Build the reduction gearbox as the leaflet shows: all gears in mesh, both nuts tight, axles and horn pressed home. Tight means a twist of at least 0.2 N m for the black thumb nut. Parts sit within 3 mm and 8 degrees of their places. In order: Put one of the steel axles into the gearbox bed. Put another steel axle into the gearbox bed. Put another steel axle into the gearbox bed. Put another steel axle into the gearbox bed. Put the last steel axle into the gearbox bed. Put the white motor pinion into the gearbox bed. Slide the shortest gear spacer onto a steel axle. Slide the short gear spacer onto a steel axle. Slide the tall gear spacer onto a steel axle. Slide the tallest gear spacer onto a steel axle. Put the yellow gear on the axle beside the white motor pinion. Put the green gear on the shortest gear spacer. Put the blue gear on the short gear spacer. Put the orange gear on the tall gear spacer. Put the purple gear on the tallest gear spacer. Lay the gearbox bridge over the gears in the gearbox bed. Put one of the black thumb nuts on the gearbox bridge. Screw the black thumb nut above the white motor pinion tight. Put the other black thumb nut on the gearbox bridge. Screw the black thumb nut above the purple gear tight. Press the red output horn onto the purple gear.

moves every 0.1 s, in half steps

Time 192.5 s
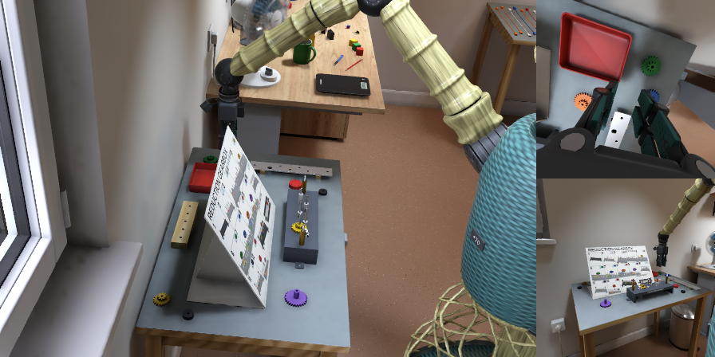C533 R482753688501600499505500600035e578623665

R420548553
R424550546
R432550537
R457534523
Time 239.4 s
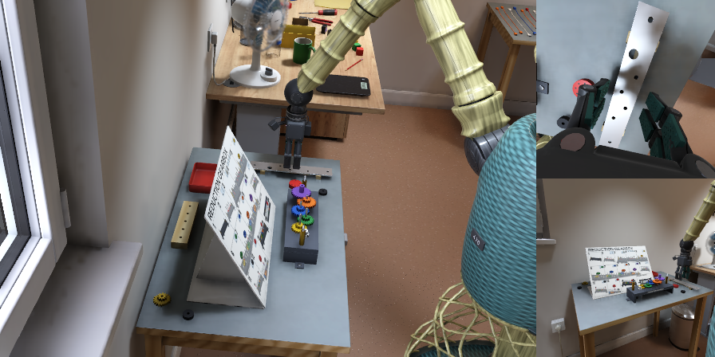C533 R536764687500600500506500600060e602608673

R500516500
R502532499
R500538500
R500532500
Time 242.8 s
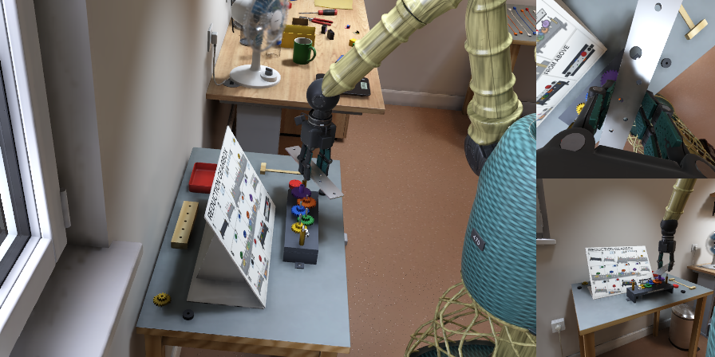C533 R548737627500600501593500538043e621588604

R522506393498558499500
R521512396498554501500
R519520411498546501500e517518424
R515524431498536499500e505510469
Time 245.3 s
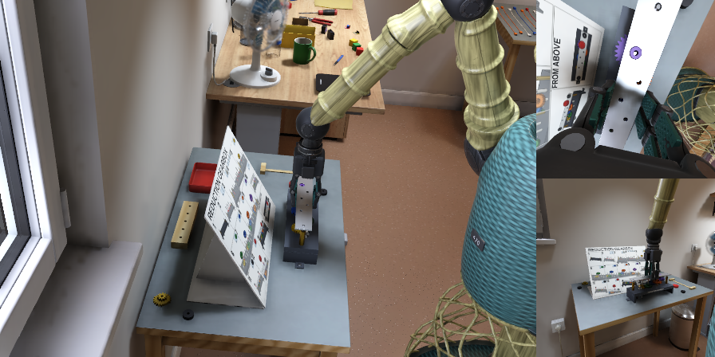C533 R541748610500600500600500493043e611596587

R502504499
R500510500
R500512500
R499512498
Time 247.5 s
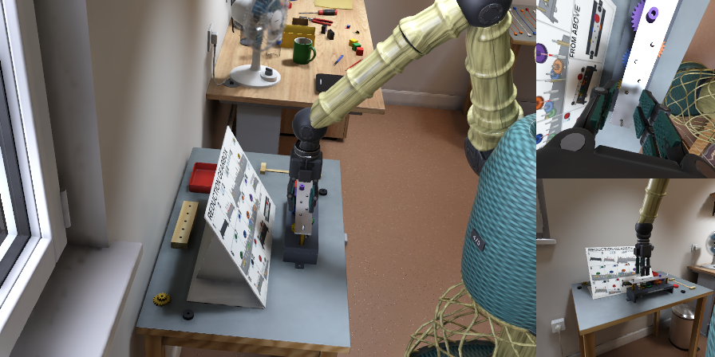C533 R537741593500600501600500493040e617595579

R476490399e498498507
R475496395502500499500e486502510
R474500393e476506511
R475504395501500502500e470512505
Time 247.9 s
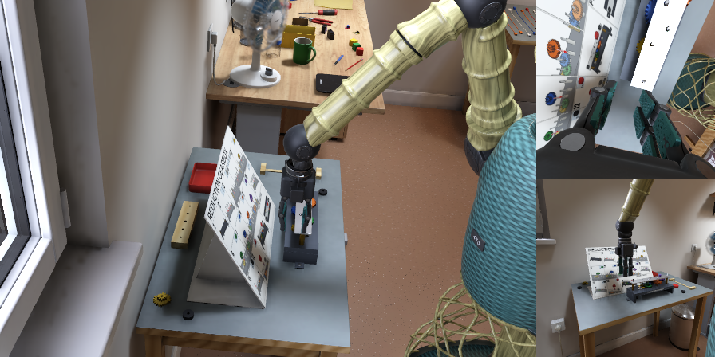C533 R531740570500600503600500493040e615596580

R473506397501502502500e467518495
R471506396502502499500e457522496
R466508395502500499500e453528491
R463510398502500499500e449532490
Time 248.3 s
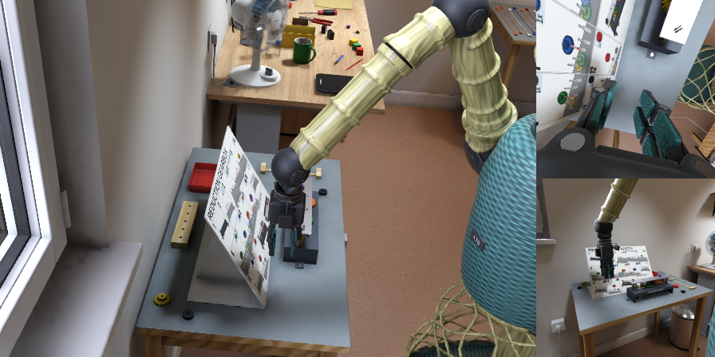C533 R524742548501600506600500492040e607601577

R460512401e441538493
R452512404501502502500e444542481
R447514407502502501500e441550478
R441514413e438558475
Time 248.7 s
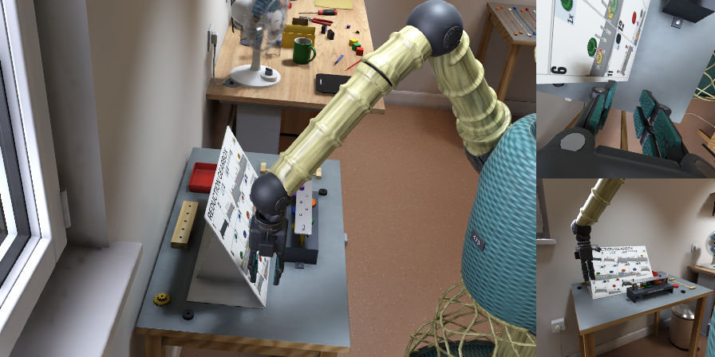C533 R515744529501600508600500491040e594611573

R430516421500500500500e432564483
R419516432502500499500e430572481
R410518445e436576473
R402522467501500502500e441578476
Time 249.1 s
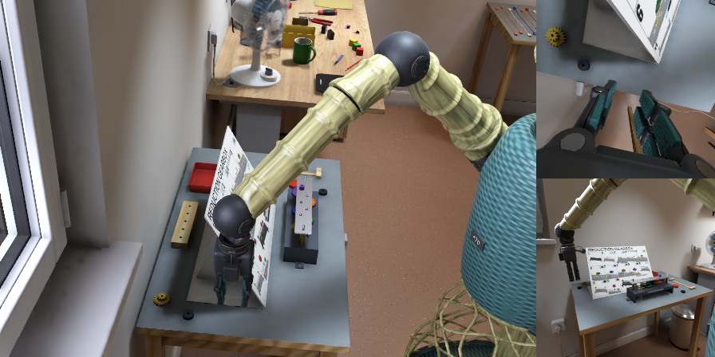C533 R495748513502599510600499490040e579627568

R398526489e440578489
R402534513501500502500e440576501
R409542532
R433550541
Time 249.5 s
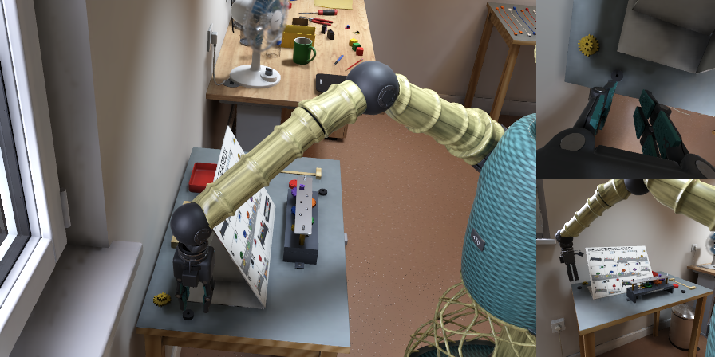C533 R474756516502599511599499490040e566644567

R457554544
R479546535
R494532523
R500514513
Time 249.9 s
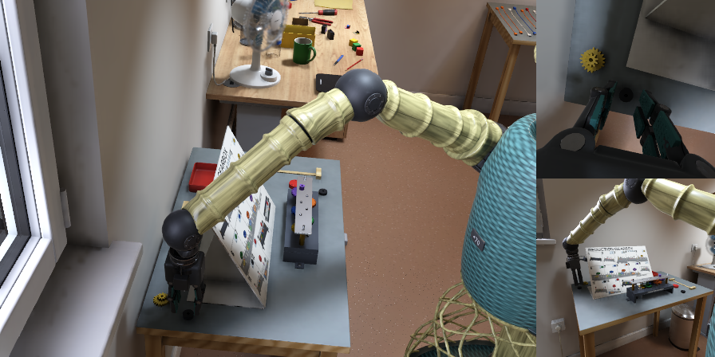C533 R470764522502599511600499490040e561650570

hold
hold
hold
R503516497
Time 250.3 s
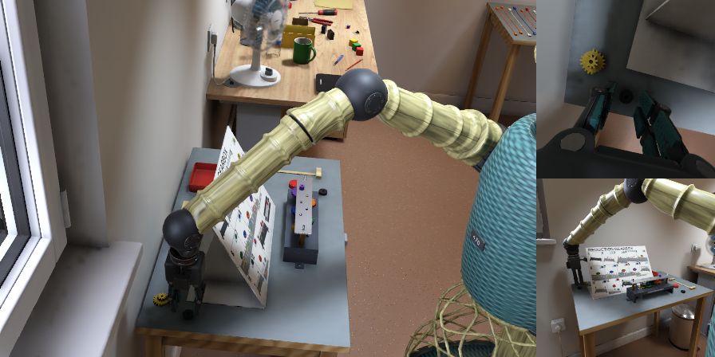C533 R470765523501599511600500490040e561650570

R505534496
R503540497
R502532499
R501516502
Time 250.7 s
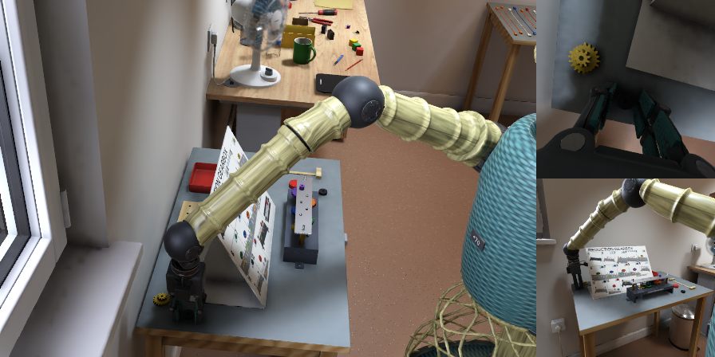C533 R471773523501599511600500490040e559654569

R500504500
hold
R502500499500500500478
Re496500507
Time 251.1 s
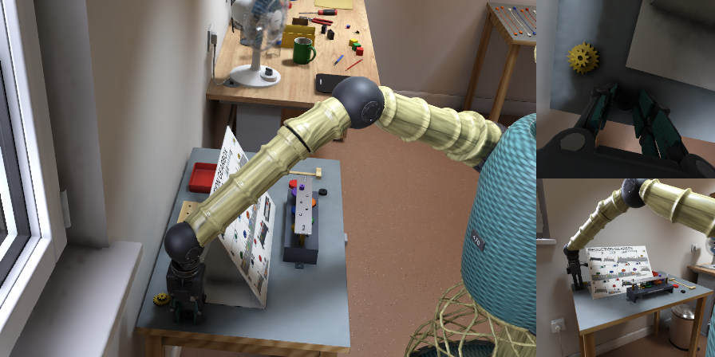C533 R471773523501599511600500490030e559654568

hold
hold
hold
hold
R499486498
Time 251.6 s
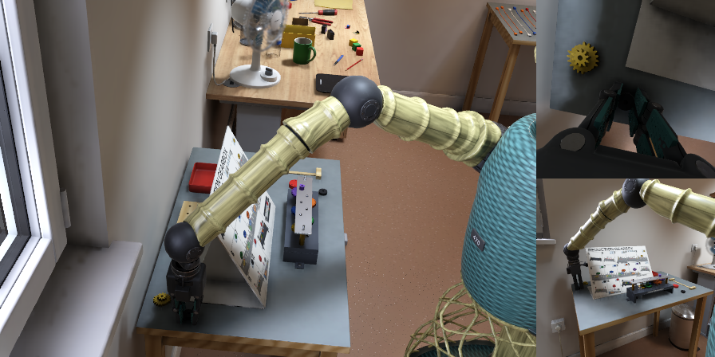C533 R471773523501599511600500490023e559654569

R503468495
R514442485500496500500
R526426475500486500500
R542426466500450500500
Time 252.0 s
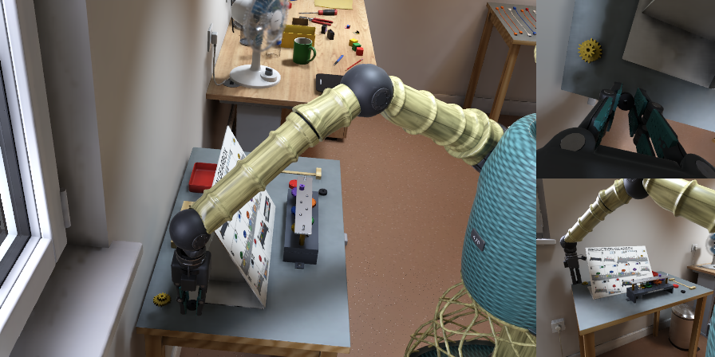C533 R475760519500599511600500500023e563647569

R556436464500414500500e529436527
R564450470500398500500e523436543
R567460480499396498500e517442551
R568470490499396498500e511450564
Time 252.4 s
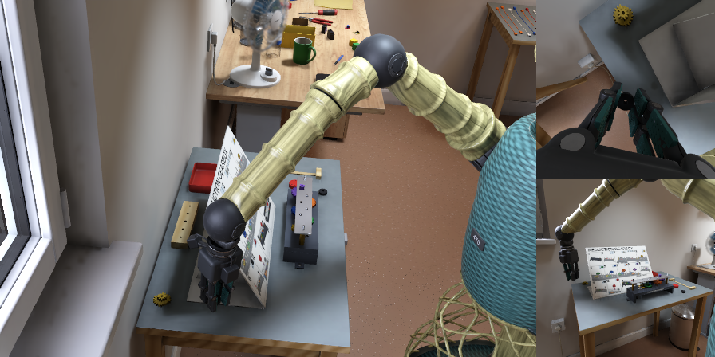C533 R487750513493599509578500562023e569632577

R565474501499396498500
R561476515499396498500
R557478523499396498500e489476602
R554480528499396498500e479490611
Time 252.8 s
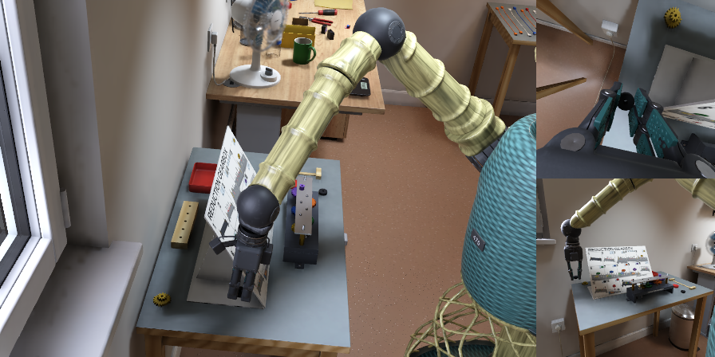C533 R502745516489599500499500600023e570624595

R550482533499396498500e478500613
R546484536499396498500e474512614
R543486539499396498500e471524613
R538488543499396498500e471532611
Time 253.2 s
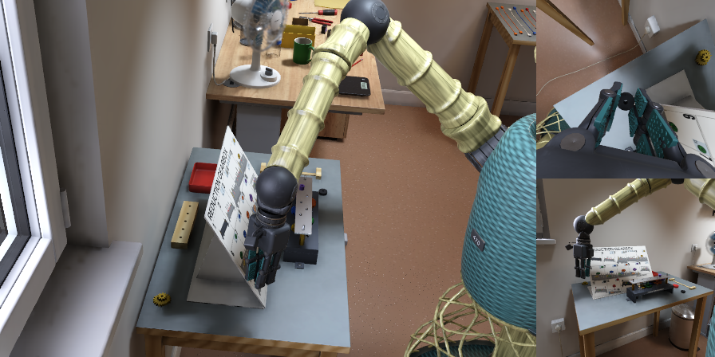C533 R513741524492599492427500569023e565625620

R537490545499396498500e472542607
R537490545500396500500e474548602
R535490548500396500500e476550595
R534490550502396499500e480552585
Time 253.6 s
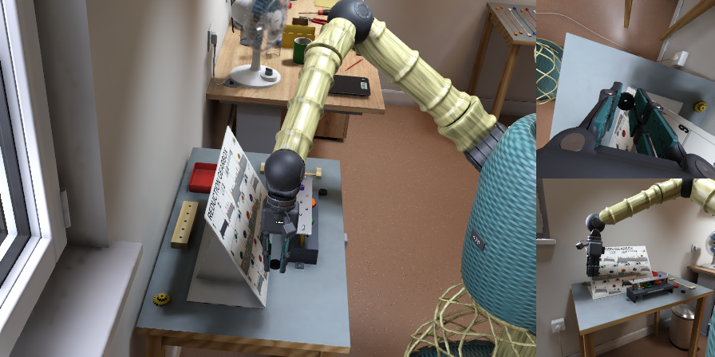C533 R521738534500599489400499496023e561635642

R532492551502396499500e484552578
R531494553501396498500e488550571
R529492556501396498500e492546565
R527492556502396499500e495544560
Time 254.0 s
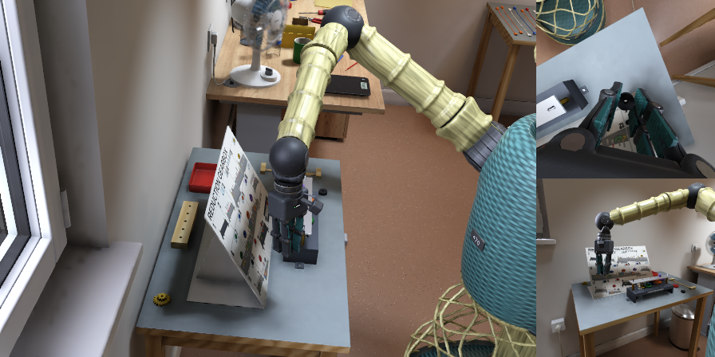C533 R528736546507599493434499425023e558645659

R528494558502396499500e498540557
R525496563502396499500e502536556
R526498567502396499500e507534557
R526498574502396499500e510536560
